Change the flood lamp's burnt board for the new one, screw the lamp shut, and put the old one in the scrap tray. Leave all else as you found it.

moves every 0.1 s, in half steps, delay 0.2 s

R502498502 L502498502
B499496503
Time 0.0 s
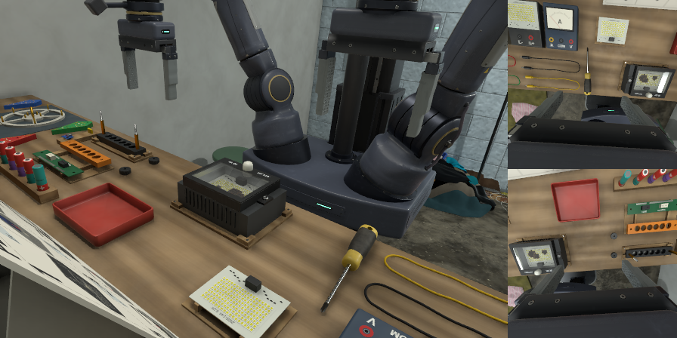C526 R451542418500600500421500561110e475476492 L537532356500600500421500561110e603472398

B498487510
B496475519
B494463528
R497500505 L497498505 B492452535
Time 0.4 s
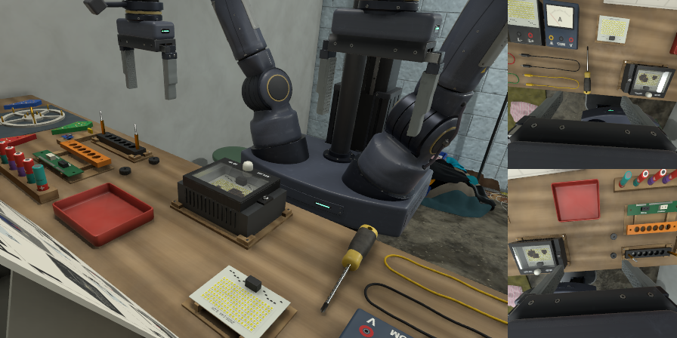C526 R449541418500600500419500559110e470476494 L537532359500600500419500559110e602472403

B491444541
R498500502 B491438546
B491437547
B491435549
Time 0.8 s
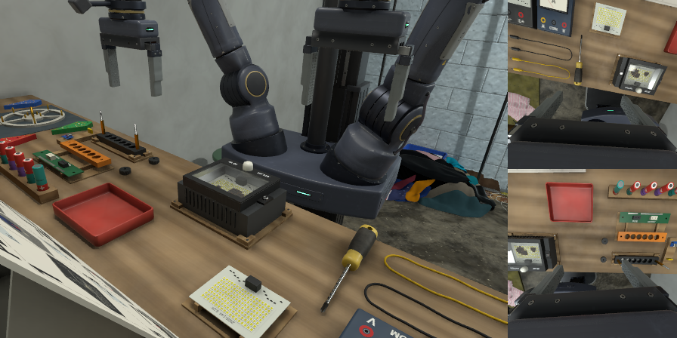C526 R439542423500600500413500549110e451476499 L532532374500600500413500549110e592472424

B491439546
B492447540
B492454534
B494466525
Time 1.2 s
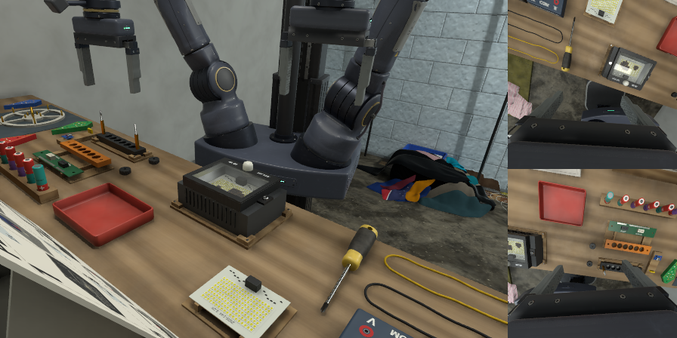C526 R427542424500600500407500537110e429476502 L526532389500600500407500537110e579472447

B496478517
hold
hold
hold
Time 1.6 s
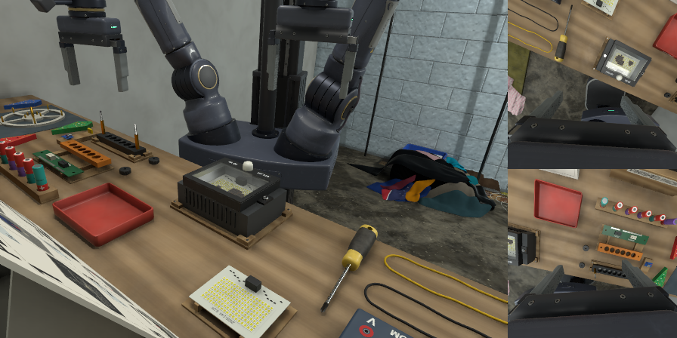C526 R422542425500600500405500532110e420476503 L523532395501600500405501532110e573472456

hold
hold
R502498502500492500494 L503512495492500502496
R502498500500484500481 L505526487480500504488
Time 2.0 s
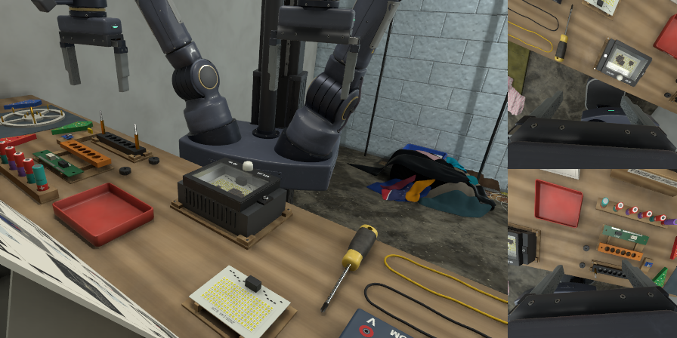C526 R422542425500600500405500532110e420476503 L524532395500600500405500532110e573472456

R502498500500474500500 L508542480469500509500
R502498500500464500465 L510558471459500511478
R502498500500456500500 L520570461458496515500
R502500498500450500462 L530580450460488521492
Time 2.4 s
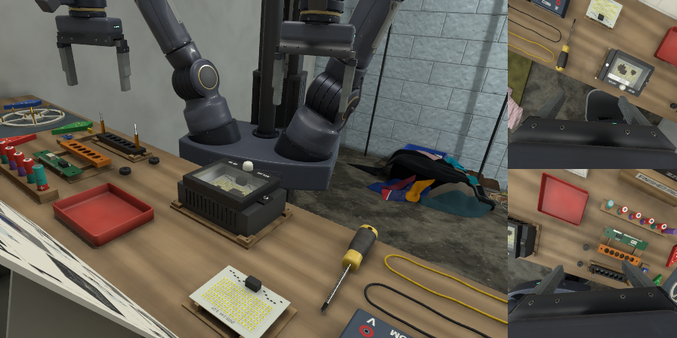C526 R423542425500600500401500514096e420476502 L525541390496598480405502531088e578472462

R502500498498450500500 L543584444467478528500
R502500498498450500475 L550584440476470532492
R502502500500450500500 L553576441481466535500
R502508498500454500495 L550564446483468532496
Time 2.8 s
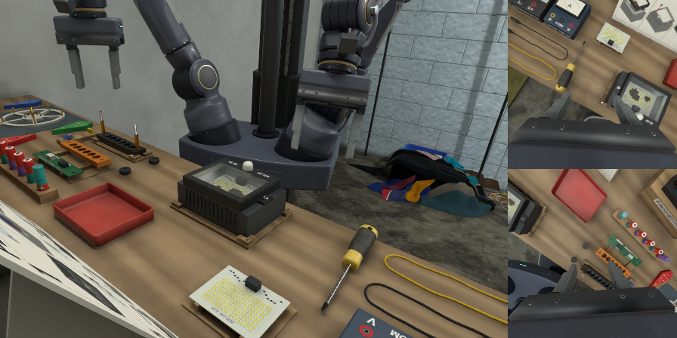C526 R423542424500600499403500478044e419477502 L533558379484588456402491518072e580472464

R500510500500470500500 L535540464482482522500
R500510502 L519518482484498510500
R501512504500496500500 L512508489482504504500
R500512502 L508506490482506502500
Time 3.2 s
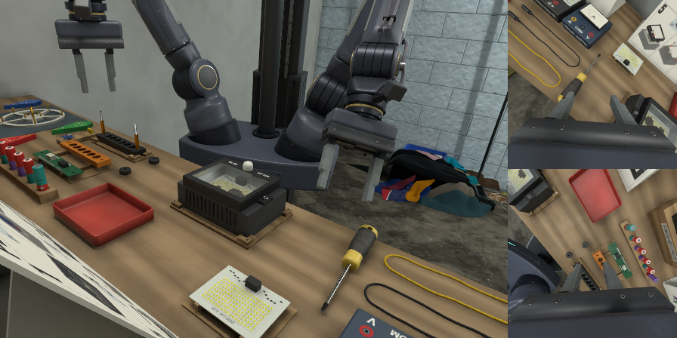C526 R423544423500600500410500456039e418477501 L540568370476579443403476508068e578472460

R500512502500498500500 L508506490484506501500
R500512502 L510506490484506501500
R500514502500498500500 L512504489480506502496
R502518502 L510502488470510502500e524514480
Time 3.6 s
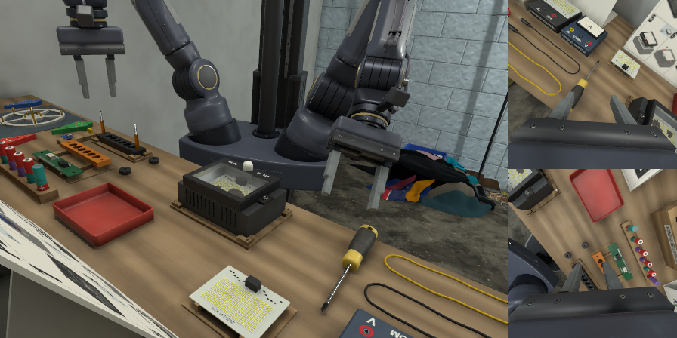C526 R423547423500600500411500454039e418478501 L542569368473571435404477515068e580473458

R502522502 L507500486462516504500e526518470
R500516502 L509498484456518504490
R500508502 L505498485448522505500
R500502502 L507496484444522506497
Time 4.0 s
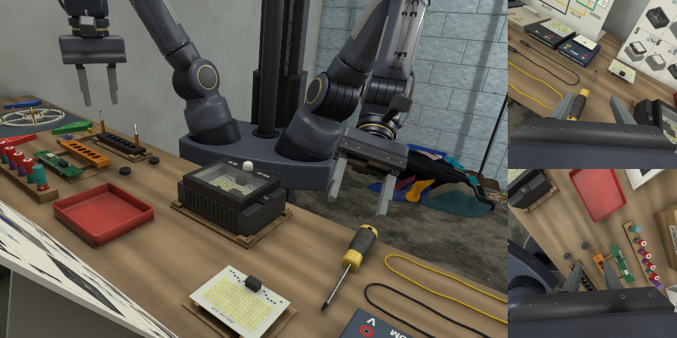C526 R423551423500600500411500454039e417478500 L543570365464552422407481530058e584476452

L509496484442524507500
L507500486446522506500
L508508490456516505500
L505518495470510504500
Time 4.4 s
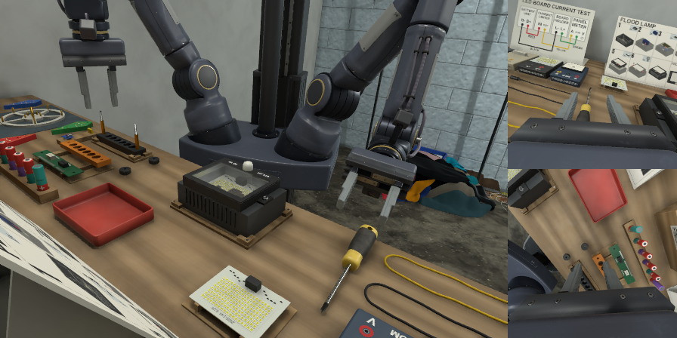C526 R423551423500600500411500454039e417478500 L545570362449518416414494551055e592487436

L504526499486504501500
L500524502496502501503
L500512502
hold
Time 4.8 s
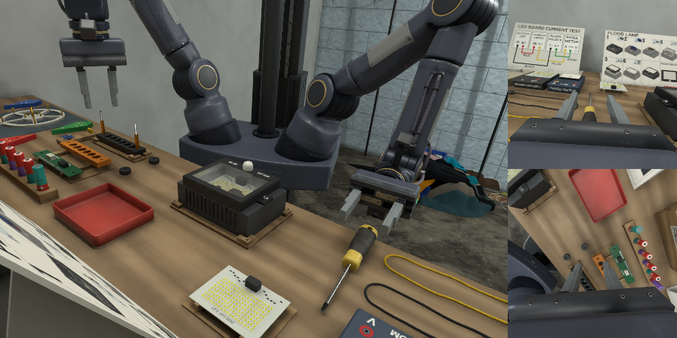C526 R423551423500600500411500454039e417478500 L545574361445505417417500555055e597498427

L500498502500500500495
hold
hold
L500498500500500498505
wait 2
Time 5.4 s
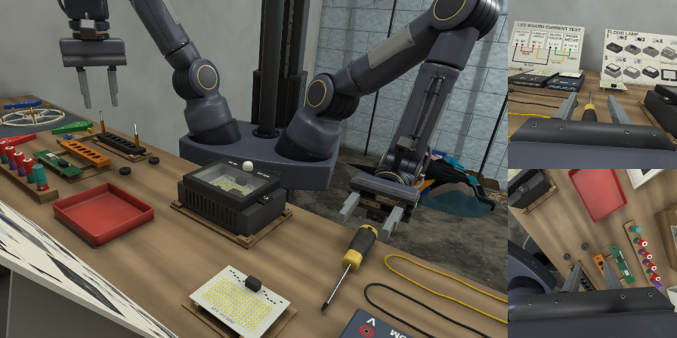C526 R423551423500600500411500454039e417478500 L546575361445505417417500555053e597498426

L500500502
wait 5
L501496504
R499498504
hold
R500498502
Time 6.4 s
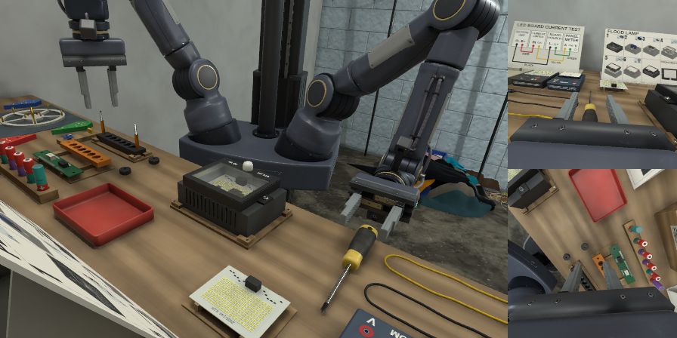C526 R423551423500600500411500454039e417478500 L546575361445506417417500555053e597498427

hold
L500500502
L500514500
L500528498
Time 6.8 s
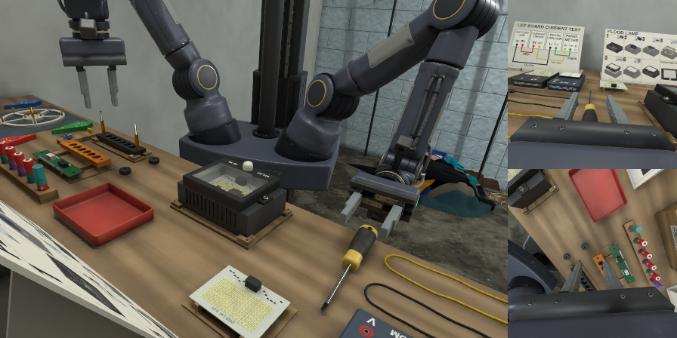C526 R423551424500600500411500454039e417478500 L546575361445506417417500555053e597498427

L500538500498500502500
L500540500
L500538500
L498532502
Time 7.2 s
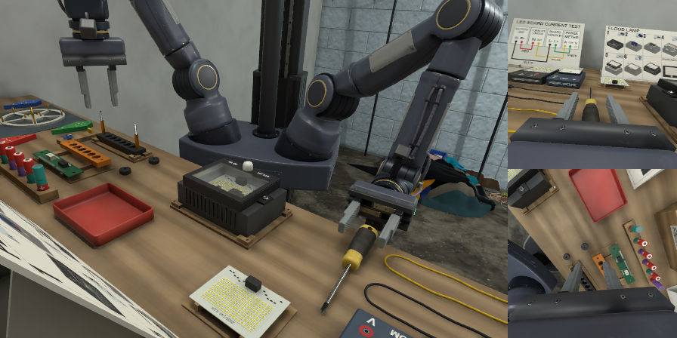C526 R423551423500600500411500454039e417478500 L546581361445505417417500555053e599505421

L500518502
L500504502
hold
L498498502500500500460
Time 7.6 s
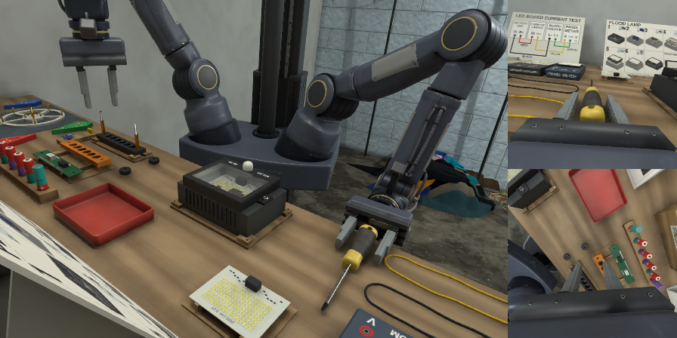C526 R423551423500600500411500454039e417478500 L546587360445504417417500555053e600510418

L500498502500500500460
L500498502500500500460
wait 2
L498498502500500500461
hold
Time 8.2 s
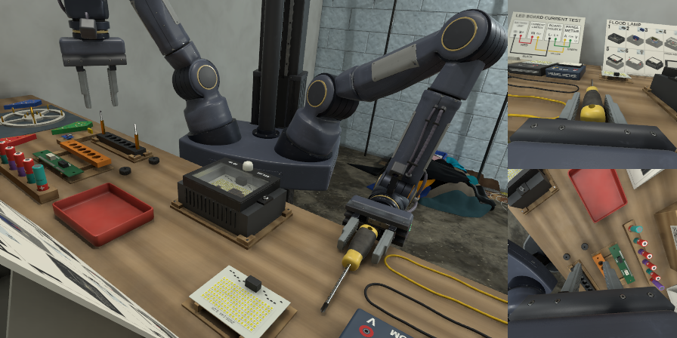C526 R423551424500600500411500454039e417478500 L546587361445505417417500555034e600510418

hold
hold
L500484502
L500466502
L500444500
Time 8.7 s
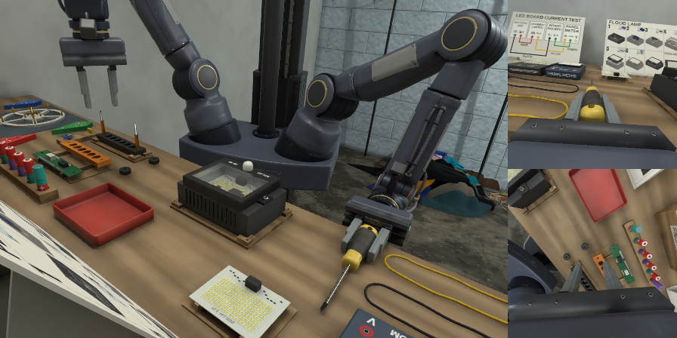C526 R423551423500600500411500454039e417478500 L546587361445505417417500555033e600509419

L500434500
L500440500
L500456502
L500476502
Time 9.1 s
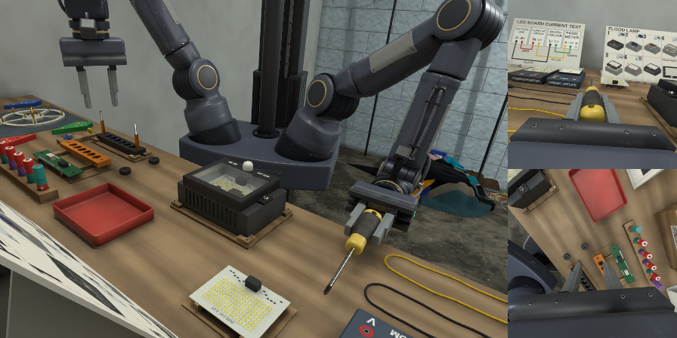C526 R423551424500600500411500454039e417478500 L546575360445505417417500555033e597498427

hold
hold
hold
L490486508496502491500
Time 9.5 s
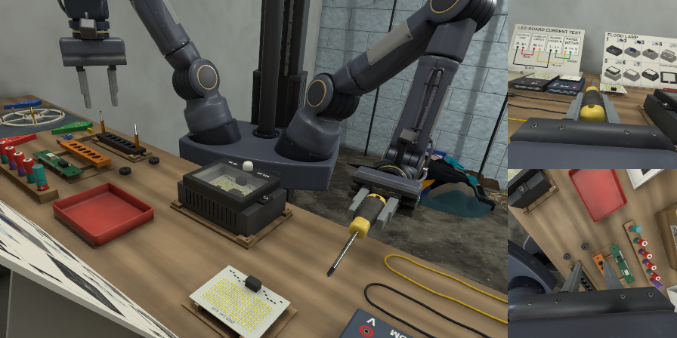C526 R423551423500600500411500454039e417478500 L546571360445505417417500555033e596495429

L477474517492504481500
L463460528487506470500
L452450535483510459500
L441440541479512449500
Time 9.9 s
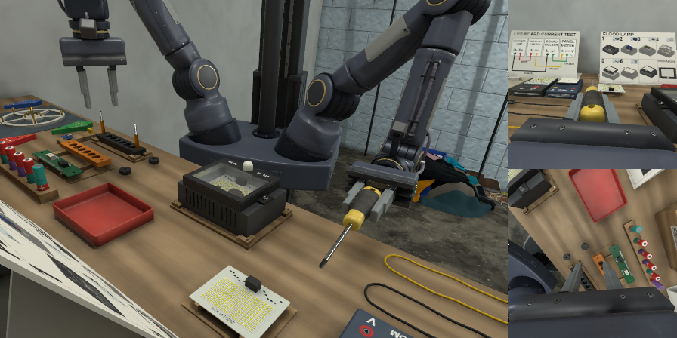C526 R423551423500600500411500454039e417478500 L541567363443508418419513557033e593490433

L436438547475514444500
L435444547477518442500
L442454543483522440500
L446464543485524440500
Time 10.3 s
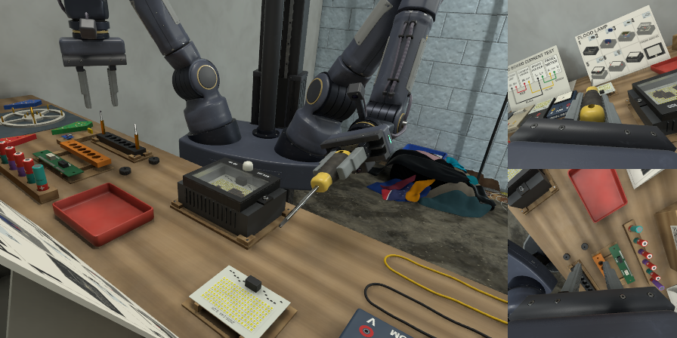C526 R423551424500600500411500454039e417478500 L528555372440519422439552560033e584476451

L451470539485524442500
L451474539487524439500
L455476538487524441500
L464482532490520453500
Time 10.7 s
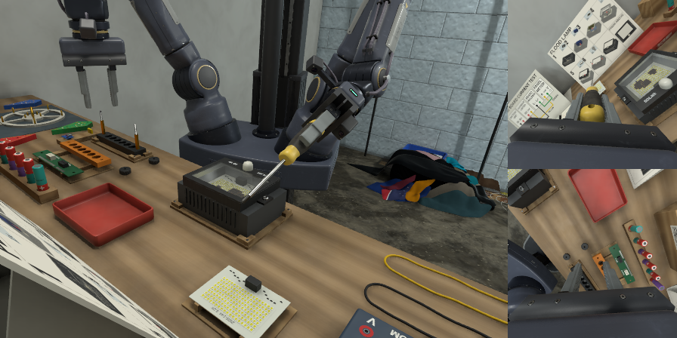C526 R423551424500600500411500454039e417478500 L517549380440539430479577561033e581472470

L474486522492514465500
L478488519494512471500
L480486519494510473500e518508500
L475482524492514465500e523510491
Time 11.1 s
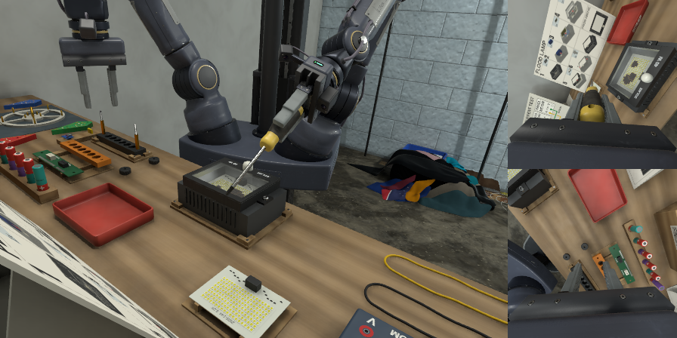C526 R423551424500600500411500454039e417478500 L510546386446552434510582556033e582472476

L464478532489520451500
L457474536487524441500
L454472535487526439500
L453474531496526444500
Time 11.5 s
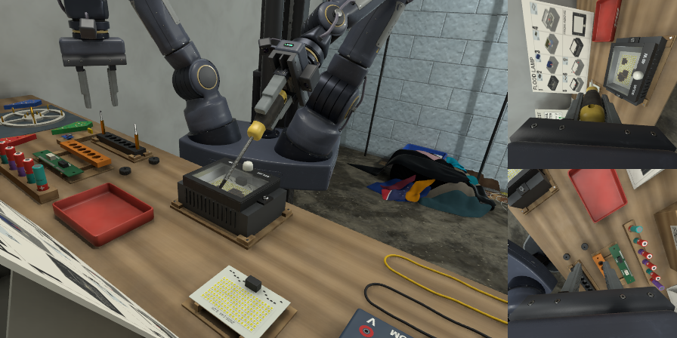C526 R423551424500600500411500454039e417478500 L503542391458564436545576547033e585473473

L453478531512526450500
L451480529530528459500
L449480528543528462500
L446480526550528465500
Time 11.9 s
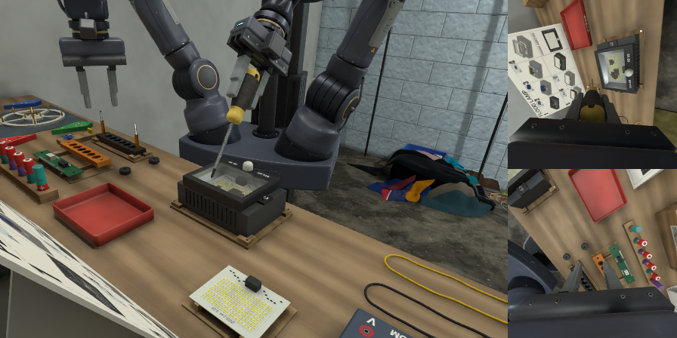C526 R423551424500600500411500454039e417478500 L493537397473582449577550539033e577472461

L446480526550528465500
L452480525544524468500
L460484521539520471500
L474498514527514482500
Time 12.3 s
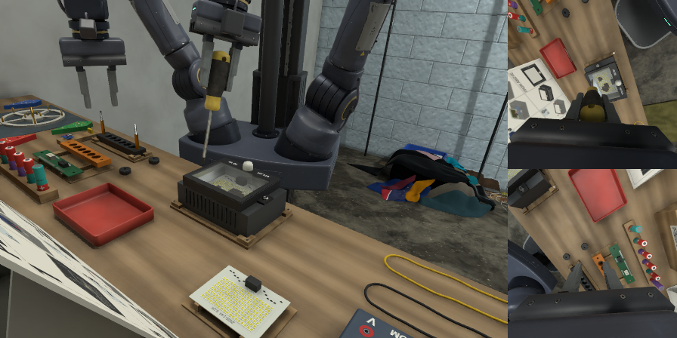C526 R423551423500600500411500454039e417478500 L481532402490599486593514534033e559474442

L485518507514508491500
L497530505505502497500
L502534502
L504524499500500500500
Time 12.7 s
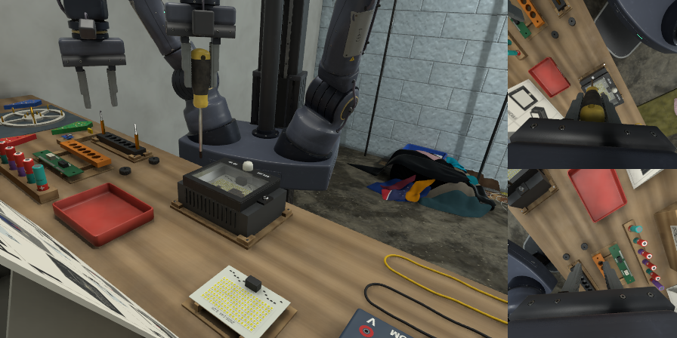C526 R423551424500600500411500454039e417478500 L477535404499600500596501528033e550478435

hold
L502500502
hold
hold
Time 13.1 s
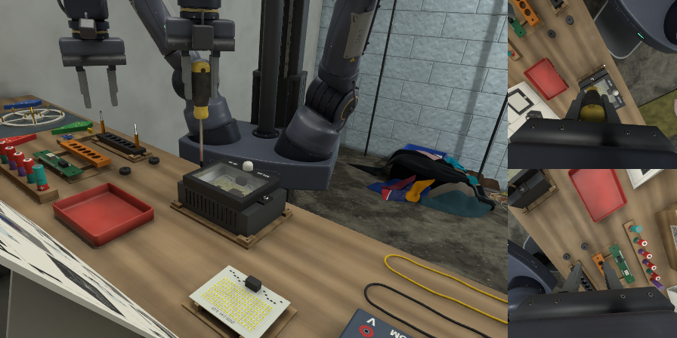C526 R423551424500600500411500454039e417478500 L477538404499600500596501528033e550478434

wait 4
L504504499
L503508497
L503512497
L502512500500492500500
L502510500500452498500
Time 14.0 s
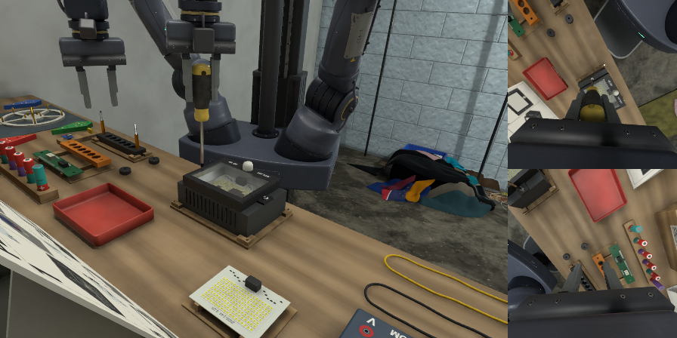C526 R423551424500600500411500454039e417478500 L478540404499600501596501528033e550478434

L502512500500410498500
L502512500500390498500
L502512500498386498500
L502510500500382498500
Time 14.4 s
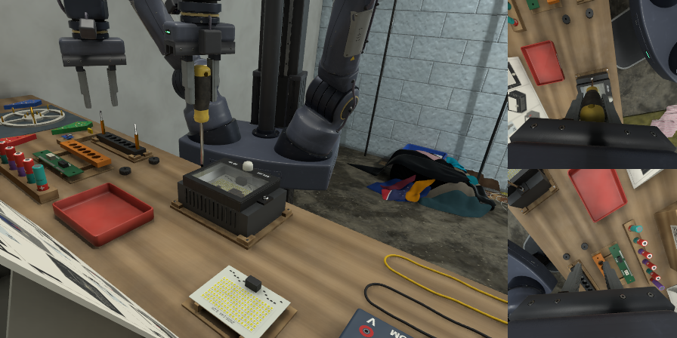C526 R423551424500600500411500454039e417478500 L477540404499600501568500573033e549477436

L502510500500382498500
L504510499500384498500
L504510499500384498500
L504510499500384498500
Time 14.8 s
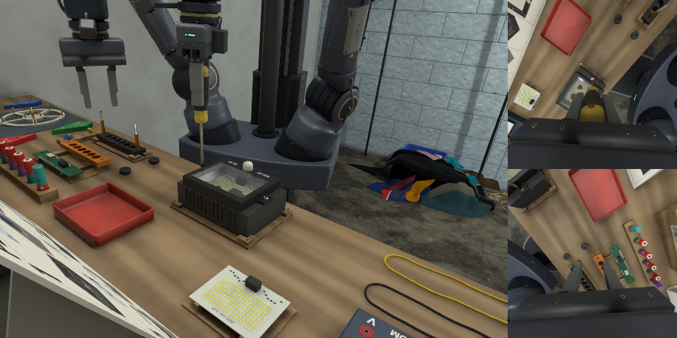C526 R423551424500600500411500454039e417478500 L477540403499600500490500599033e546475440

L504510499500382498500
L504510499500382498500
L504510501500382498500
L504510501499382496500
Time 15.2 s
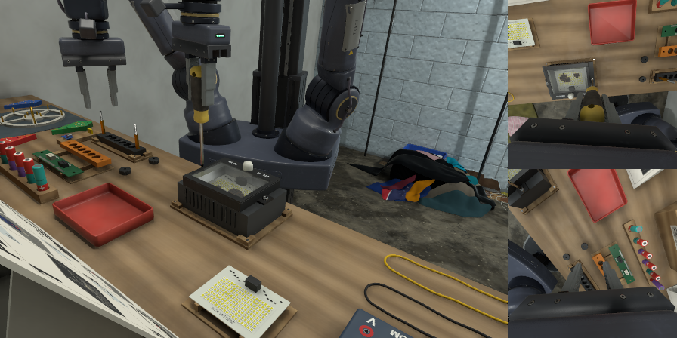C526 R423551424500600500411500454039e417478500 L477540402499600500419499558033e544474444

L504510501500384498500
L504510501500382498500
L504510501500384498500
L502510502500380498500
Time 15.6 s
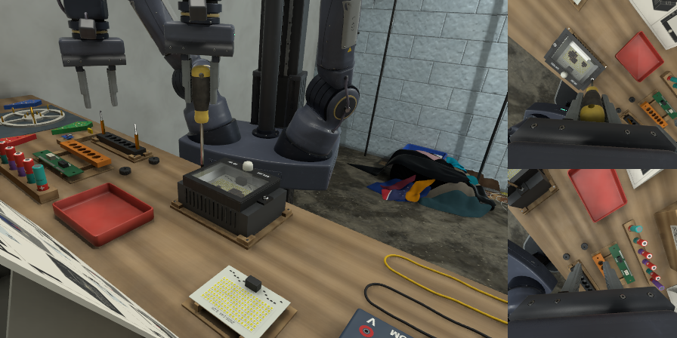C526 R423551424500600500411500454039e417478500 L478540402499600500403499478033e542473447

L503510503500384498500
L503510503500386498500
L505510503500382498500
L502510502500382498500
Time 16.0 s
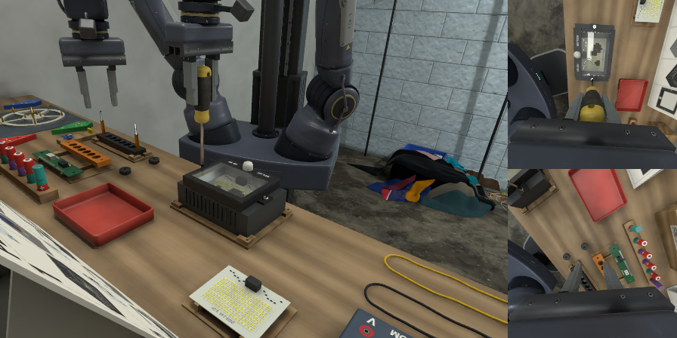C526 R423551424500600500411500454039e417478500 L478540402500600500453500412033e539472451

L502510502500384498500
L502510502500404498500
L502510502500420500500
L502510502498444500500
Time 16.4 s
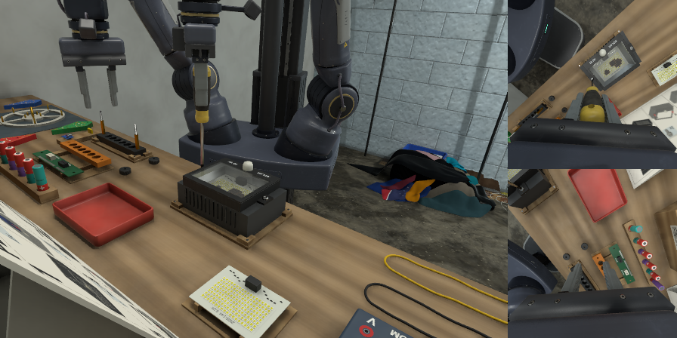C526 R423551424500600500411500454039e417478500 L478540403500600501531501405033e535472455

L503510503498462498500
L502510502500480498500
hold
hold
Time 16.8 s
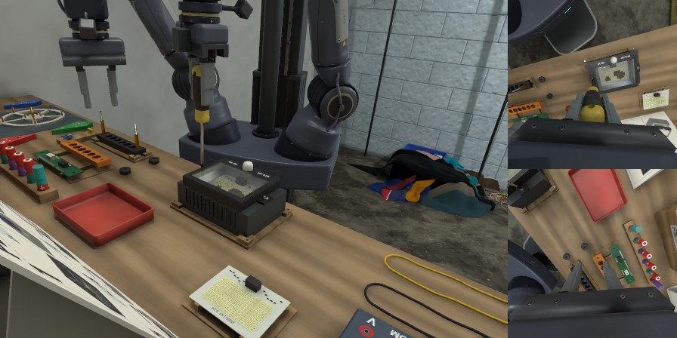C526 R423551424500600500411500454039e417478500 L478540403500600501557501418033e534472457

hold
L502498502
L504488501498508500500
L504486501498548500500
L502490502500590500500
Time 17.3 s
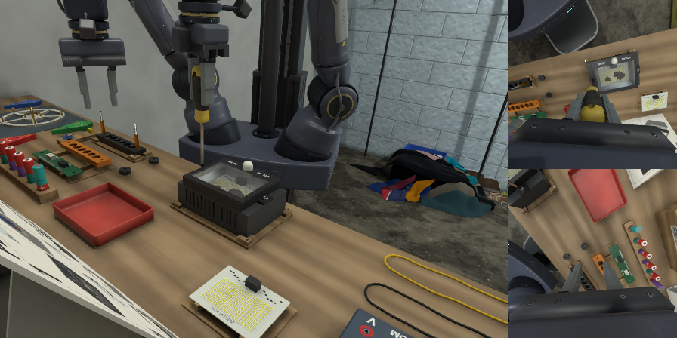C526 R423551423500600500411500454039e417478500 L478539403500600501556501417033e534472457

L500496502500608500500
L500498502500612500500
L502498502500616500500
L502500500500616500500
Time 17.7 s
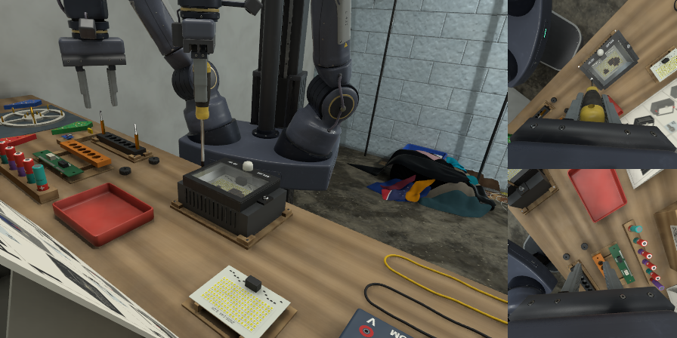C526 R423551424500600500411500454039e417478500 L478538403501600500487500401033e537472453

L502498500500616502500
L502498502500614502500
L502498502500614500500
L500500502500616500500
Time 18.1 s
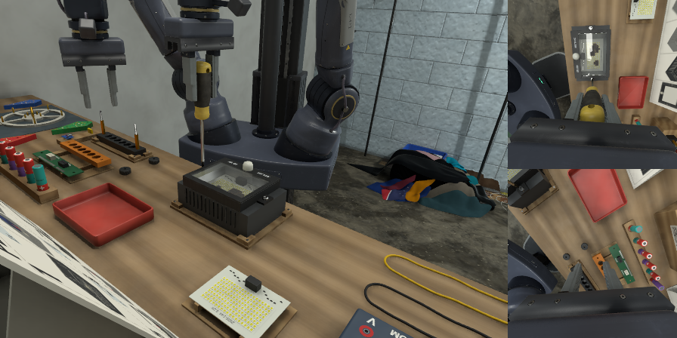C526 R423551424500600500411500454039e417478500 L478538402500600500417500444033e541472449

L500500502500614500500
L502498502500612500500
L500498502500616500500
L500498502500616500500
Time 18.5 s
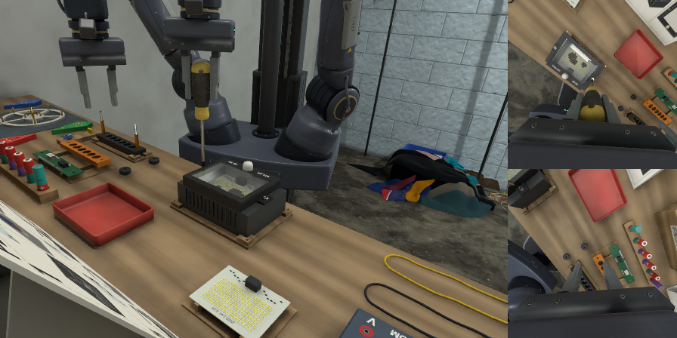C526 R423551424500600500411500454039e417478500 L478538402500600500403500524033e543473445

L500498502500614500500
L502498502500612500500
L502500502500616500500
L500500502500614500500
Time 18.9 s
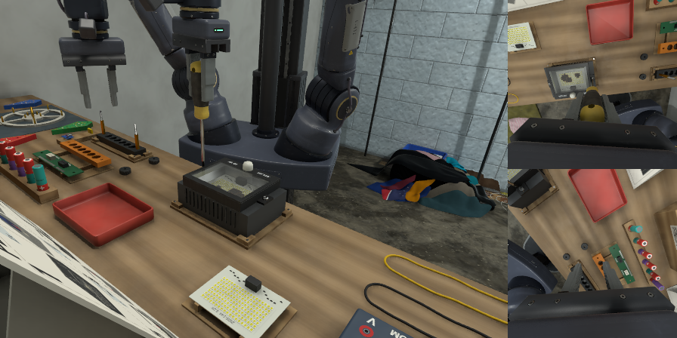C526 R423551424500600500411500454039e417478500 L477538403500600500454500589033e546474442

L500500502500614500500
L503498503500614500500
L503498503498616502500
L503498503500616502500
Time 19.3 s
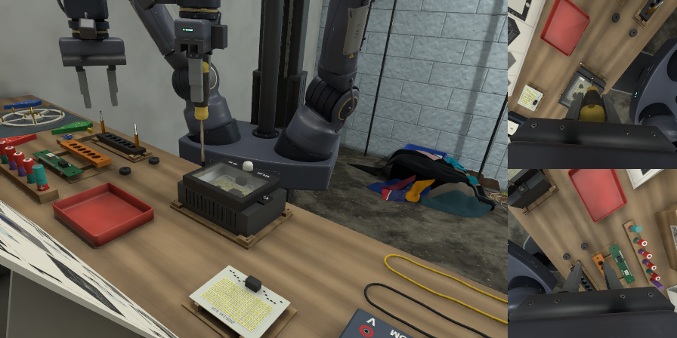C526 R423551424500600500411500454039e417478500 L477538403500600500536500593033e548476438

L502498502500614500500
L502498502500614500500
L502498502500614500500
L502498502500614500500
